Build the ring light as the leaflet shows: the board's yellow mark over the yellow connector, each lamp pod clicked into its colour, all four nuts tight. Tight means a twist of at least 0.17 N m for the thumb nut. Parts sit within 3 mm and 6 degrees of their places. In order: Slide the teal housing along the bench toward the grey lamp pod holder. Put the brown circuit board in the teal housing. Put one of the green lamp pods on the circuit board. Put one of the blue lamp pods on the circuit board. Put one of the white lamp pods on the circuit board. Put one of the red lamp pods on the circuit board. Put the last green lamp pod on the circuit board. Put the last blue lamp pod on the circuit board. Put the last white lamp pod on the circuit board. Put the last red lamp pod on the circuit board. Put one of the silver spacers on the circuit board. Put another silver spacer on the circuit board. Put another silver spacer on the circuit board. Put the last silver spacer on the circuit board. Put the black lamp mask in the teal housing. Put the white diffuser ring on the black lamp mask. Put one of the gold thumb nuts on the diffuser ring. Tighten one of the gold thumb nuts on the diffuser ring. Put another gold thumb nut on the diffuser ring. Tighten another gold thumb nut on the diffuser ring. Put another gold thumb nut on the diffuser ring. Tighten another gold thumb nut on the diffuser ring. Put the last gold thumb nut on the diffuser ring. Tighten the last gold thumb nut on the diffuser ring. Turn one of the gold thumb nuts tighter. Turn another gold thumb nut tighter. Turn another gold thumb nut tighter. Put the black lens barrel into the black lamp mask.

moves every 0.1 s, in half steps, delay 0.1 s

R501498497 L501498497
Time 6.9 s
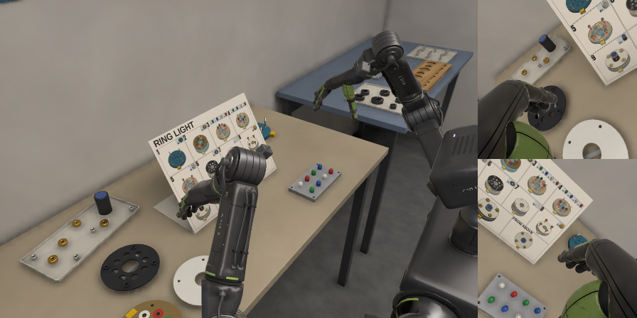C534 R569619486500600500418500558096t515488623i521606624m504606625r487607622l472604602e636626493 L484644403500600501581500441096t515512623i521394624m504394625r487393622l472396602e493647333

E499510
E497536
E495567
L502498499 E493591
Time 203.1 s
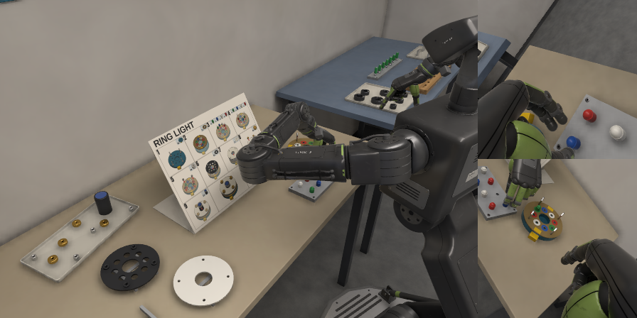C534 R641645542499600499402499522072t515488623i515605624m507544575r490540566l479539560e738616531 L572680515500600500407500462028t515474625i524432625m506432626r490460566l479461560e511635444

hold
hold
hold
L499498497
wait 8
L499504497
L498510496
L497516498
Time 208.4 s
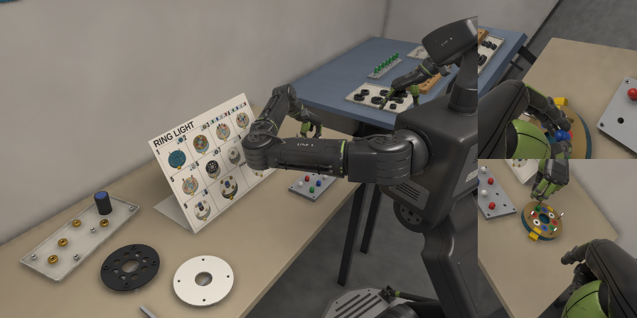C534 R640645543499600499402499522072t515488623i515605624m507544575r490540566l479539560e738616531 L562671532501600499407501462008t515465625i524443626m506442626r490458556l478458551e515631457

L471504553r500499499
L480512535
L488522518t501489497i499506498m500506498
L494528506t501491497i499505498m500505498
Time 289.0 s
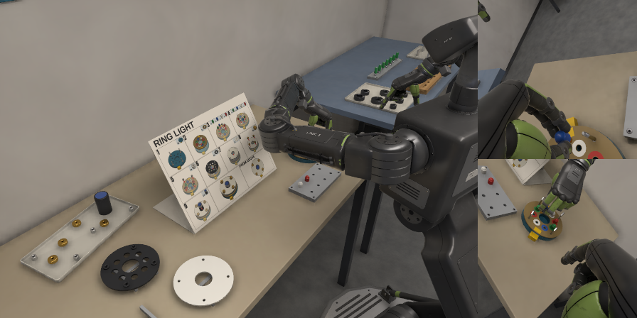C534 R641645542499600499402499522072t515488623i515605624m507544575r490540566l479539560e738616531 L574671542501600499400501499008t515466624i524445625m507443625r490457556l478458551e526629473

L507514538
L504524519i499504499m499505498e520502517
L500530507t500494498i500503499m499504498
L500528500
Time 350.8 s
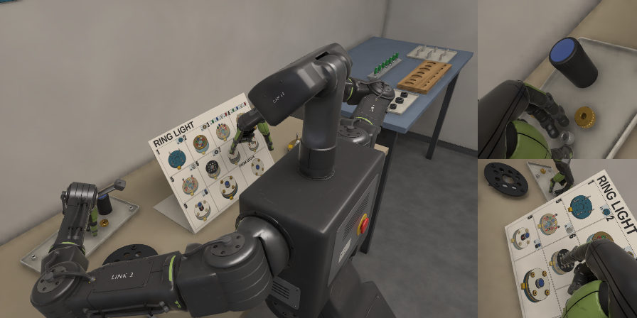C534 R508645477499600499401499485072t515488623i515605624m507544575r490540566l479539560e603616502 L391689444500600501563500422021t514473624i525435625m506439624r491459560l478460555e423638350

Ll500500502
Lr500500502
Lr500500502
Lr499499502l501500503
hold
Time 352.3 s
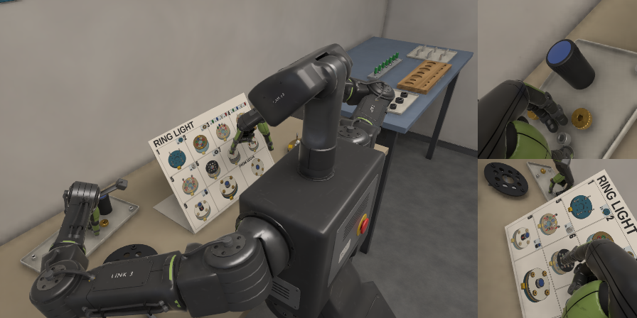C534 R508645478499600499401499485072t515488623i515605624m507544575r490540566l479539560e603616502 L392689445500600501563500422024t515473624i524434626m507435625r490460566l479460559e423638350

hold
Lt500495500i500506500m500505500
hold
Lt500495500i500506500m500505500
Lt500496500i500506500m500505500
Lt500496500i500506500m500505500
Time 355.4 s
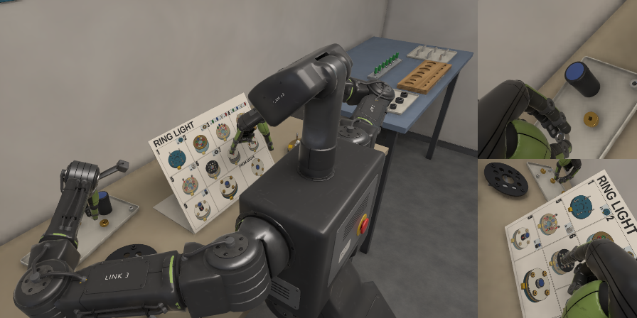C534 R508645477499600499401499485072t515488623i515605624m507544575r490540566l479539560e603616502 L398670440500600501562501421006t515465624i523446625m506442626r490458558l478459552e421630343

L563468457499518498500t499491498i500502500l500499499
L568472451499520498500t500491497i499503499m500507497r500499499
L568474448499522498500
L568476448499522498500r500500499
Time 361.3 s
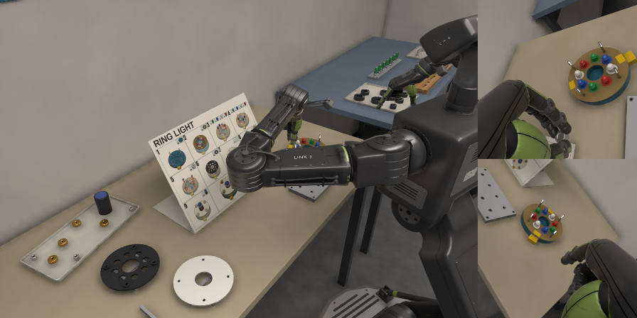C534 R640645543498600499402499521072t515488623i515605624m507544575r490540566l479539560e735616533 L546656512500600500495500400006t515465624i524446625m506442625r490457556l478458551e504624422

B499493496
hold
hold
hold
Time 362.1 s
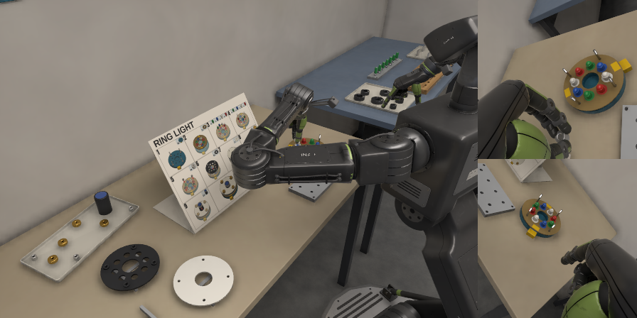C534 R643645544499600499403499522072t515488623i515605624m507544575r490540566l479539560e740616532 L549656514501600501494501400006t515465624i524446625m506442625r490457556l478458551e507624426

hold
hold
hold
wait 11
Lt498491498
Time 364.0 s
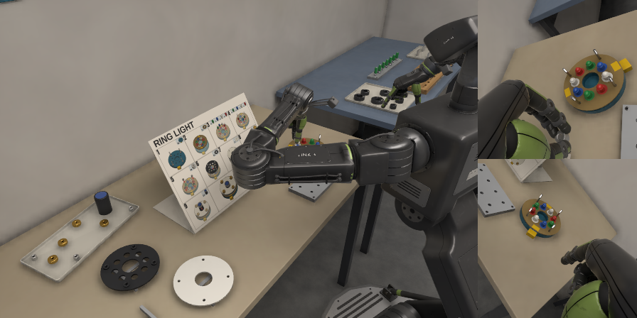C534 R643644544499600499403499522072t515488623i515605624m507544575r490540566l479539560e740616533 L549657514501600501494501400006t514465624i523446626m506442625r490457556l478458551e507624426

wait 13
L501500506500502500500
L504502517500504500500t500492497m500507497
L506504532500506500500
L509506546500510500500m500506497
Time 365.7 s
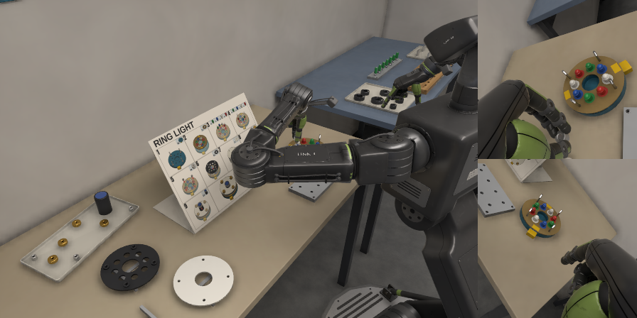C534 R643644544499600499403499522072t515488623i515605624m507544575r490540566l479539560e740616533 L549657517501600500492500400006t514465624i523446626m506442625r490457556l478458551e507624428

L513510562500514500500t499493498i500501499
L514512575500516500500
L513514580502518501500
L516514579502518501500
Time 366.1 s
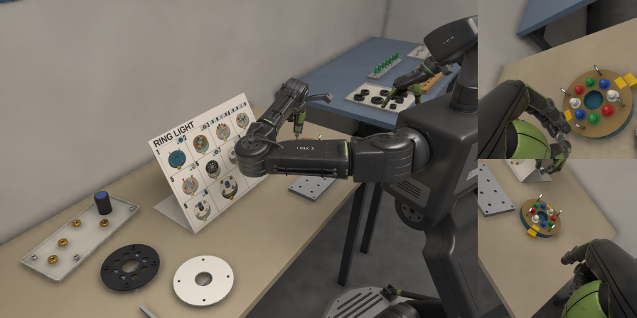C534 R643644544499600499403499522072t515488623i515605624m507544575r490540566l479539560e740616533 L552660532501600500481500402007t514465624i524446625m507442625r490457556l478458551e509626441

L516514579502518501500
L516514579502518501500
L514516575503516499500
L512516567503514499500r500500501
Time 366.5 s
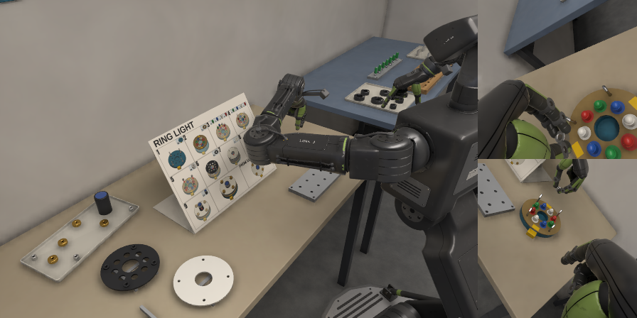C534 R643644544499600499403499522072t515488623i515605624m507544575r490540566l479539560e740616532 L556664552501600500466500406007t514465624i524446625m507442625r490457556l478458551e517629461

L510516551500512500500
L506518535502508501500
L503522518503504499500e510506514
L500526507
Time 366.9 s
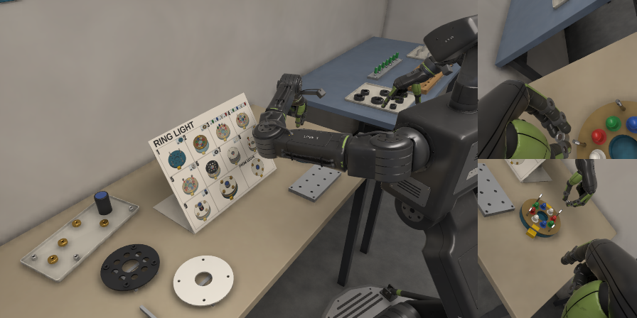C534 R643645544499600499403499522072t515488623i515605624m507544575r490540566l479539560e740616532 L558668561501600500460500408007t514465624i524446625m507442625r490457557l478458551e522631468

L499522502
L499520497
hold
hold
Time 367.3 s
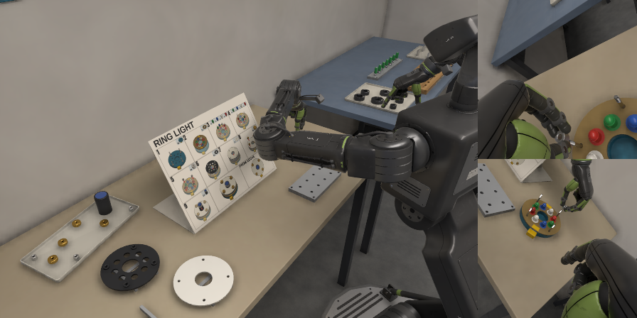C534 R643644544499600499403499522072t515488623i515605624m507544575r490540566l479539560e740616532 L558673561501600500460500408007t514465624i524446625m507442625r490457557l478458551e523633469

L499498497
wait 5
L498496496
hold
hold
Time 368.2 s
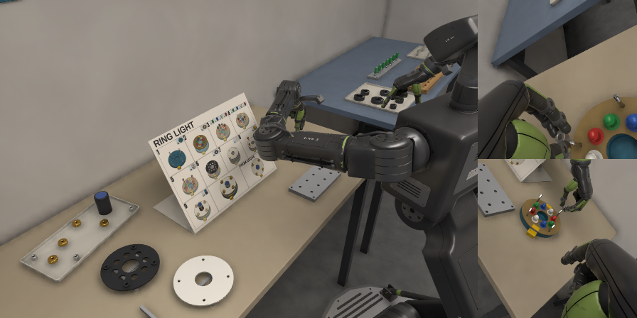C534 R643644544499600499403499522072t515488623i515605624m507544575r490540566l479539560e740616532 L558673561501600500460501408007t514465624i524446625m507442625r490457557l478458551e523633468

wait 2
Lt500493498l501501501
L499500497
L499502497
L499504497501500503500
L499504497502500504500
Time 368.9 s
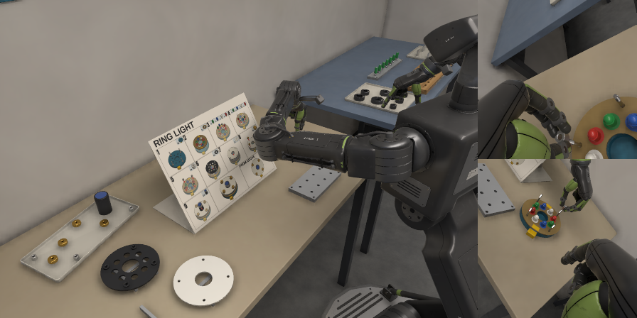C534 R643644544499600499403499522072t515488623i515605624m507544575r490540566l479539560e740616532 L558673561501600500460501408007t514465624i524446625m507442625r490457557l479459552e522633468

L498504499
L497504498
L498502496
L499502497
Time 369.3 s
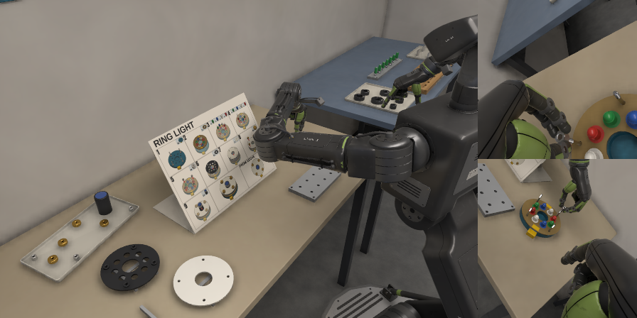C534 R643644544499600499403499522072t515488623i515605624m507544575r490540566l479539560e740616532 L557675561499600501460501408007t515465624i524446625m507442625r490457557l479459552e522634468

L501502498
L501502498
L499504497
L499506497
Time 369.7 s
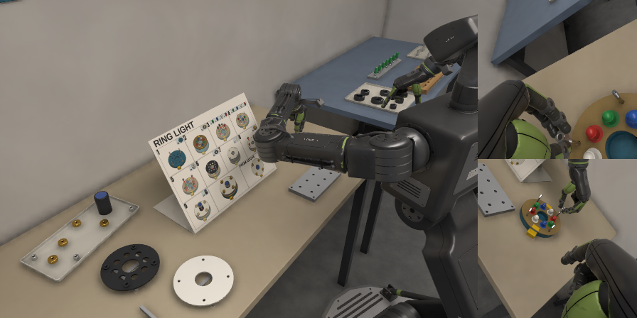C534 R643644544499600499403499522072t515488623i515605624m507544575r490540566l479539560e740616532 L558676561499600501460501408007t514465624i524446625m507442625r490457557l479459552e523634468

L499506497
L499508497
L498508496
L498508496
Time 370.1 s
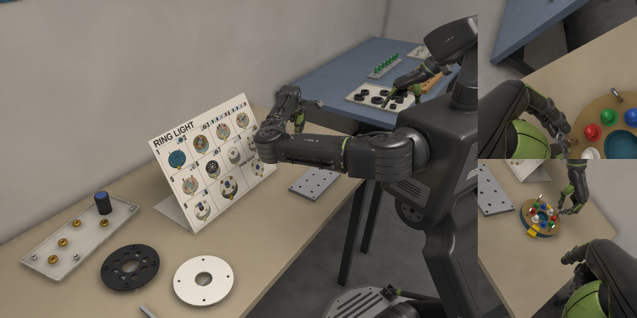C534 R643644544499600499403499522072t515488623i515605624m507544575r490540566l479539560e740616532 L557678561499600501460501408007t515465624i524446625m507442625r490457557l479459552e523635468

L499508497
L499508497
L501506498
hold
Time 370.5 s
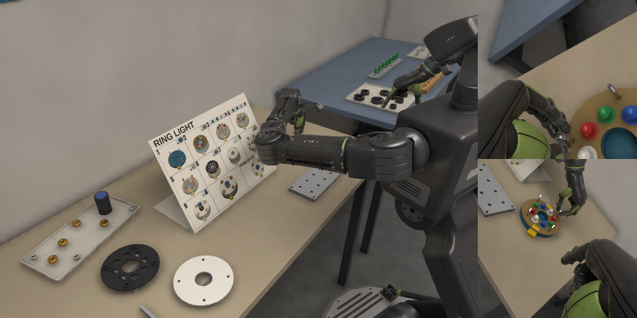C534 R643644544499600499403499522072t515488623i515605624m507544575r490540566l479539560e740616532 L557680561499600501460501408007t515465624i524446625m507442625r490457557l479459552e523636468

hold
L499498497
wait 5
Lt500492498
hold
Lt500495499m500503499
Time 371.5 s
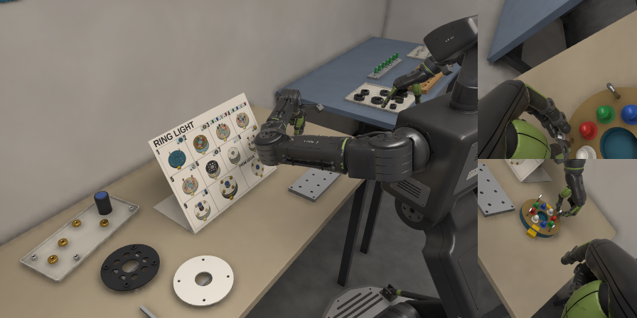C534 R643644544499600499403499522072t515488623i515605624m507544575r490540566l479539560e740616532 L557681561499600501460501408006t515465624i524446625m507442625r490457557l479459552e523636468

Lt500499500i500501500m500501500
Lt500502500i500498500m500498500
Lt500504500i500496500m500496500
Lt500508500i500489500m500492500r500501501l500500501
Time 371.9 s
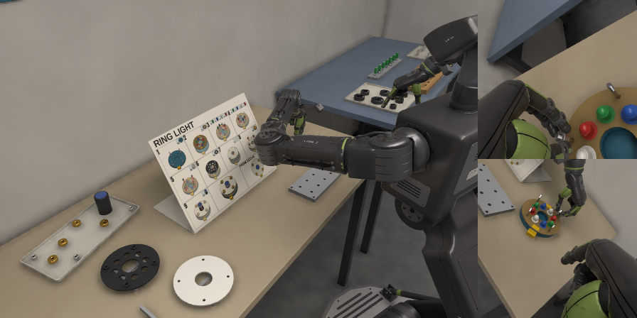C534 R643644544499600499403499522072t515488623i515605624m507544575r490540566l479539560e740616532 L557681561499600501460501408008t515466625i524445625m507441626r490457557l479459552e523636468

Lt500508500i500489501m500492500r500502504
Lt500504500m500495500r500500504l501503503
Li500497500r500500504l501503504
Lr500499503
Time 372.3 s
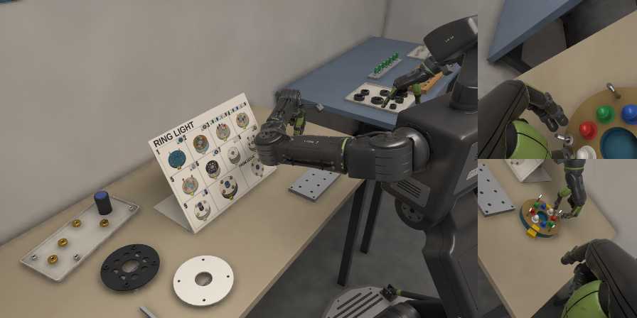C534 R643644544499600499403499522072t515488623i515605624m507544575r490540566l479539560e740616532 L557681561499600501460501408026t515474625i524434626m507433625r490459561l479460554e523636468

Lr500500502
Lr500500502l500500501
Ll500500501
L499494497r500501501
L499488497r500501501l500499501
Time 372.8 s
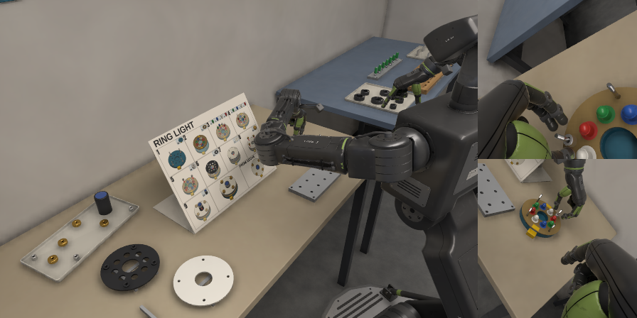C534 R643644544499600499403499522072t515488623i515605624m507544575r490540566l479539560e740616532 L557681561499600501460501408026t515474625i524433625m507433625r490458564l479462558e523636468

L499476497
L499462497r500501501l500499501
L500452493l500500501
L499452483l500500501
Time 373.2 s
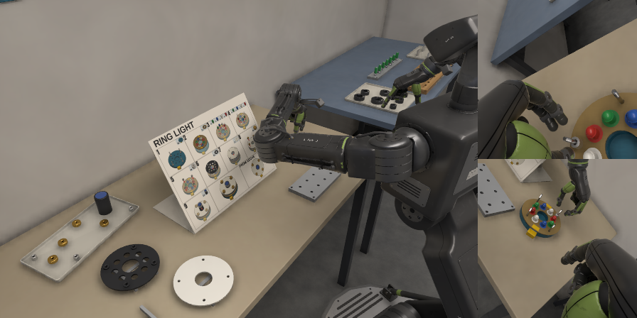C534 R643644544499600499403499522072t515488623i515605624m507544575r490540566l479539560e740616532 L557675561499600501460501408026t515474625i524433625m507433625r490460566l479461559e523634468

L498458466500498500500
L494468442500496500500e470482457
L489474424500496500500
L488474419498496499500
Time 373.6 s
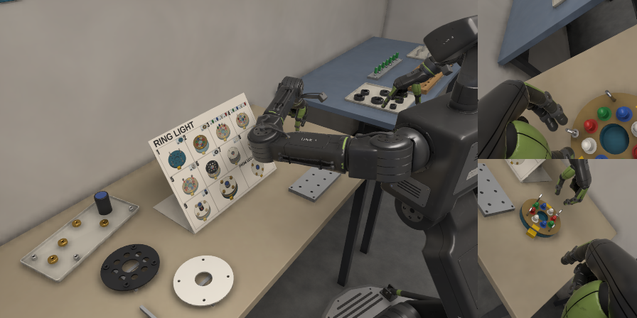C534 R643645544499600499403499522072t515488623i515605624m507544575r490540566l479539560e740616532 L557667552499600502462501407026t515474625i524433625m507433625r490460566l479461559e518630463

L489474417498496499500
L487476416498496499500
L487478416499496497500
L487478416499496497500
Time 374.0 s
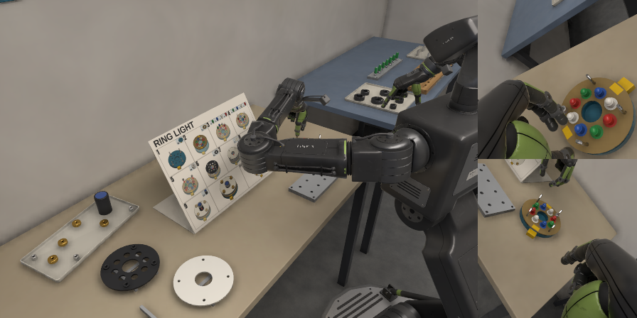C534 R643644544498600499403499522072t515488623i515605624m507544575r490540566l479539560e740617532 L554661534499600501465501406026t515474625i524433625m507433625r490460566l479461559e511628447

L488480421498496499500
L492482434
L494486449498498499500
L497490467
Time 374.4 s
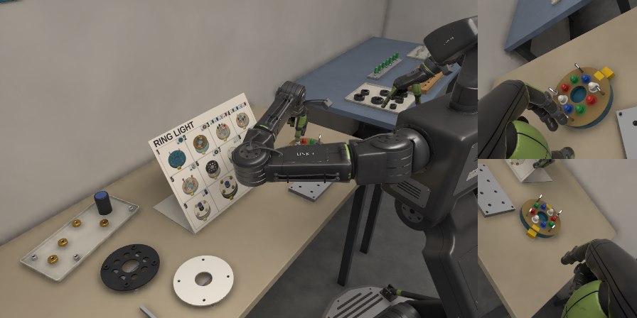C534 R643644544499600499403499522072t515488623i515605624m507544575r490540566l479539560e740617533 L552657519500600501467501405026t515474625i524433625m507433625r490460566l479461559e508626432

L500494481498498499500
hold
hold
hold
L499498497
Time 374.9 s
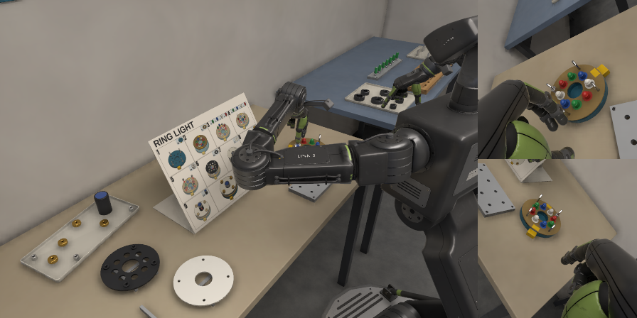C534 R643644544499600499403499522072t515488623i515605624m507544575r490540566l479539560e740617533 L551657515500600501469501405026t515474625i524433625m507433625r490460566l479461559e507626428

hold
B500502501
L501498498 B501508504
B503516507
B505524511
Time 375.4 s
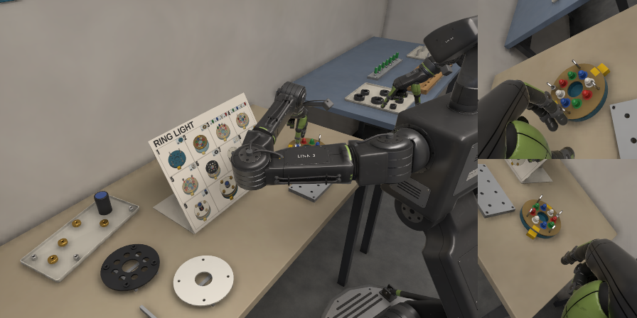C534 R642645544498600499402498522072t515488623i515605624m507544575r490540566l479539560e738617532 L550656515500600500469500405026t515474625i524433625m507433625r490460566l479461559e506626426

B506532516
B507539519
B508545522
B509551525
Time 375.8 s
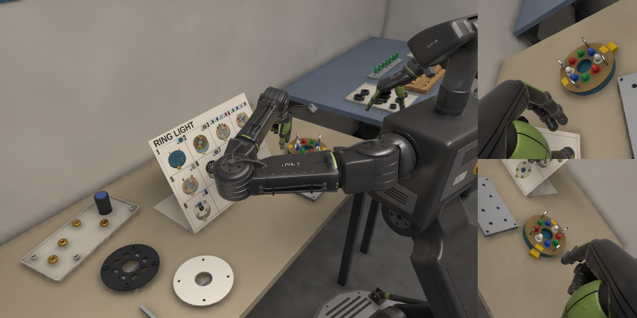C534 R624644538499600499402499517072t515488623i515605624m507544575r490540566l479539560e721617532 L534657505500600500474500404026t515474625i524433625m507433625r490460566l479461559e494626415

B510557527
B510560529
B510563530
B511566531
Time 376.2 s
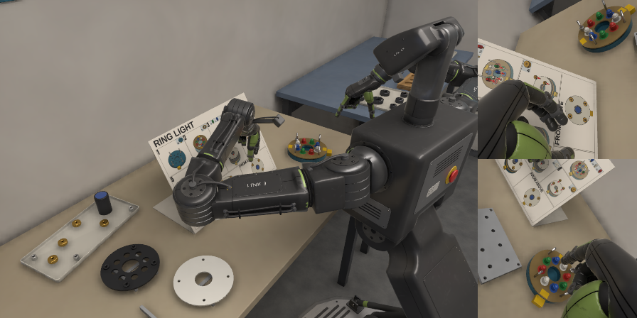C534 R593644527499600499400499509072t515488623i515605624m507544575r490540566l479539560e691617529 L506657487500600500482500402026t515474625i524433625m507433625r490460566l479461559e474626394

B511567532
B511566532
B511565531
B510563530
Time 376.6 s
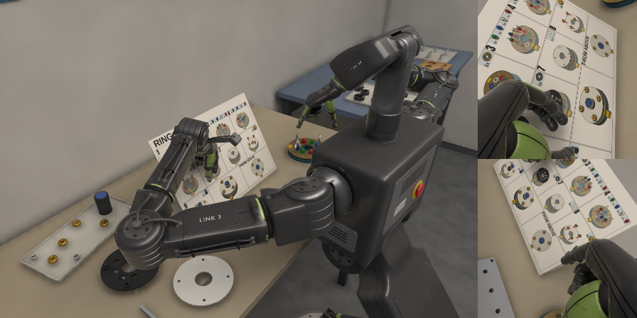C534 R558644510499600499400499499072t515488623i515605624m507544575r490540566l479539560e656617521 L475657462500600501491501400026t515474625i524433625m507433625r490460566l479461559e453626366

B510560529
B510555527
B509550525
B507545522
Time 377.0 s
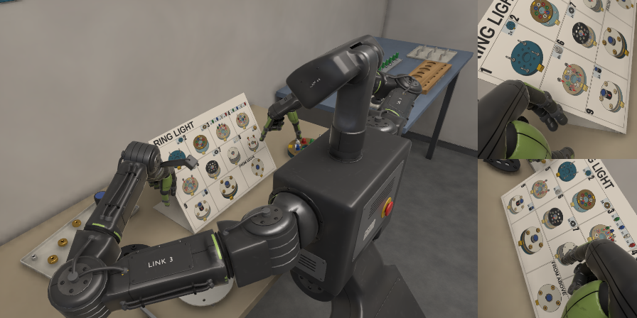C534 R528644492499600499400499491072t515488623i515605624m507544575r490540566l479539560e624617512 L450657436500600501500501400026t515474625i524433625m507433625r490460566l479461559e436626339

B506538518
B506531515
B504523511
B503515507
